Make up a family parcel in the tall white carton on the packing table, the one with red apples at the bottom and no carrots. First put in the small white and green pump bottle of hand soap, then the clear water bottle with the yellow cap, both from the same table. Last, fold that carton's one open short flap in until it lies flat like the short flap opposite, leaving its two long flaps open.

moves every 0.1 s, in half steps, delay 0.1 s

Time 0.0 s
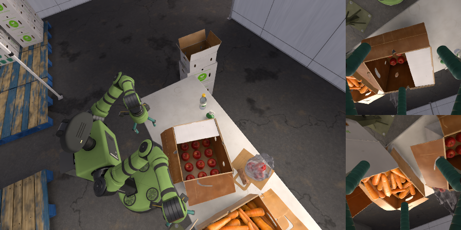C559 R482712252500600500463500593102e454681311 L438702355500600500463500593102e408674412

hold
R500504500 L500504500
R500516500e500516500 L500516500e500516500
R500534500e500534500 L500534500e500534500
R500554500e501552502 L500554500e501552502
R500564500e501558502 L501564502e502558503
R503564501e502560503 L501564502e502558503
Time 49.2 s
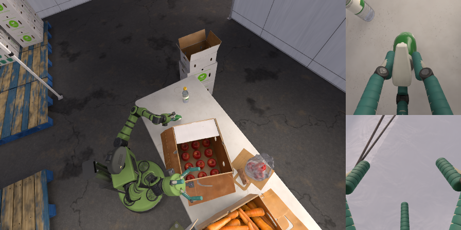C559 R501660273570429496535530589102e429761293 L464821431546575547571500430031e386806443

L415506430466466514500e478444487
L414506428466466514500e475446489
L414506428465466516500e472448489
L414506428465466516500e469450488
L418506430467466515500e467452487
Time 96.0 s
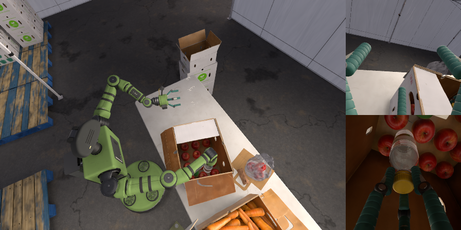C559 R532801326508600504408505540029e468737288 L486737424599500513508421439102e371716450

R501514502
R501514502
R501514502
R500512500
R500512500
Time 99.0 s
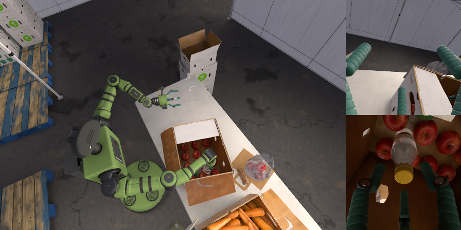C559 R532804326508600504408506540062e468738287 L486737424599500513508421439102e371716450

R492356498
R495354499
R490358492500500500460e492424491 L501500502
R474368473501498497460
R458392450502498492460
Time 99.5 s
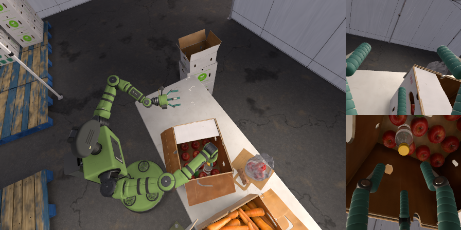C559 R530775325508600504408506540059e469723283 L486737424599500513508421439102e371716450

R440432429506498487460
R432468415507498484500
R423494404508496483500
R415506399510496482500
R408510394511494479500
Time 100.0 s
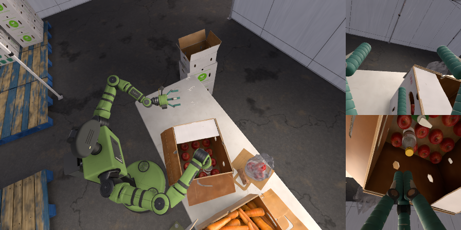C559 R519760311518598508409513539002e464716256 L486737424599500513508421439102e371716450

R404510392511494479500
R403510390511494479500
R403512390509496480500
R405514389508496479500
R405514389510496478500
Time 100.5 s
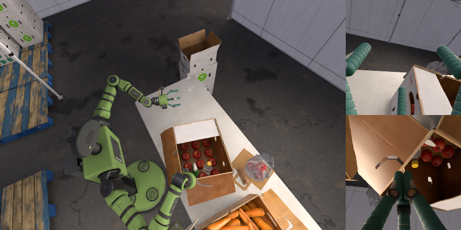C559 R500762289532593516410525537002e444724223 L486737424599500513508421439102e371716450

R413530396511494475500
R423550408513494471500e309566431
R444576431514492468500e320562457
R465594458514492466500e341554477
R483608480514492466500e375542494
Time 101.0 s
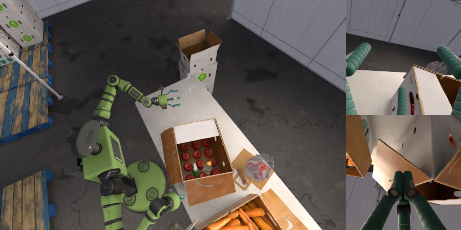C559 R483769268549584525415538536002e408736205 L486737424599500513508421439102e371716450

R496614493514494466500e405534501
R507610503515494467500e440532506
R518604510515494470500e475540508
R534586521510494478500e519542507
R552562532505496485500e563522504
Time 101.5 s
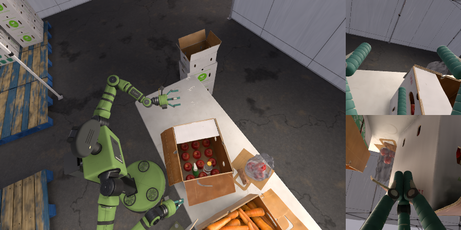C559 R483792266565567536424554537002e389744205 L486737424599500513508421439102e371716450

R563540539e593502502
R564524536e600482503
R548512525e575482504
R526504512
hold
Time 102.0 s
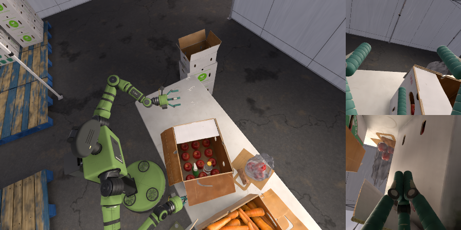C559 R494801273569561539427558537002e404746206 L486737424599500513508421439102e371716450

hold
hold
hold
R503500501
hold
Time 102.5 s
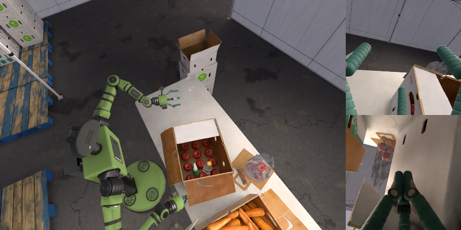C559 R495801274569561539427558537002e406745206 L486737424599500513508421439102e371716450

R502484492502500499500
R505464481e490474495
R508444467
R510434459
R508426455
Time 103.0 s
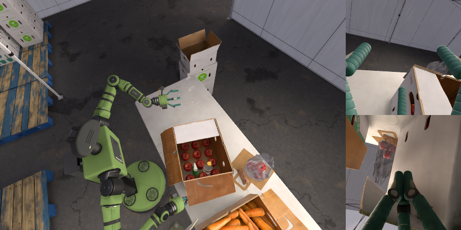C559 R495796271569561539428558538002e405742205 L486737424599500513508421439102e371716450

R506420459
R505414469
R502412480e477488497
R503410493e487496498
R501410506e497504499
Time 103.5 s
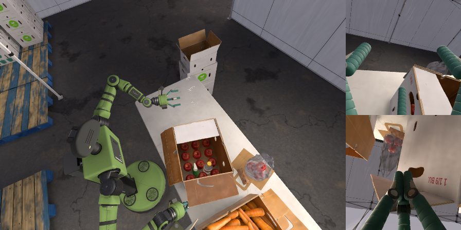C559 R496780264569561539428558538002e398736204 L486737424599500513508421439102e371716450

R500410519
R498414532
R497420542
R494424553
R492430563498500501500
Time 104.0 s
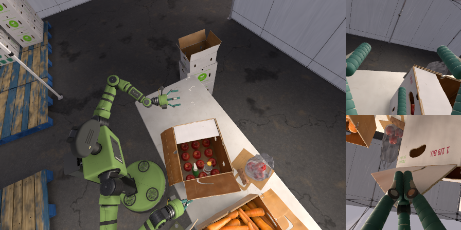C559 R496762267569561539428558538002e400736204 L486737424599500513508421439102e371716450

R489436574498500504500
R490444588495500508500
R495454599492500514500
R500468605488500519500
R507484608485502525500
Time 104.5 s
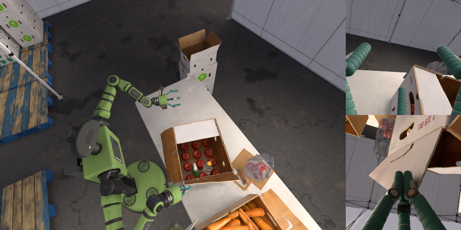C559 R494749283567565538425556536002e416732207 L486737424599500513508421439102e371716450

R515502606481502530500
R519516601480502533500e634452601
R523530596480502533500e616458607
R524544590479502531500
R522556583482502528500
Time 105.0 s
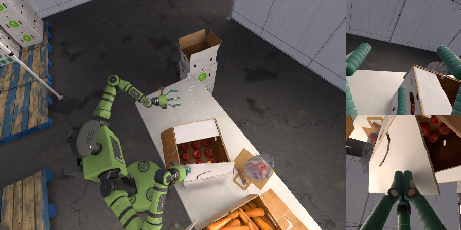C559 R496749304551581528415543531002e446723225 L486737424599500513508421439102e371716450

R519568573486502523500
R513570556490502515500
R508568540
R504558526498500504500
R500546516
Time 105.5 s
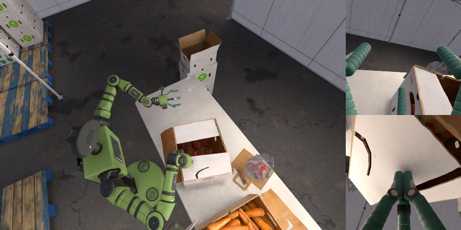C559 R500762319538591518410532528002e459722242 L486737424599500513508421439102e371716450

R497536511
R497532507
R498526504
R499520503
R501512502
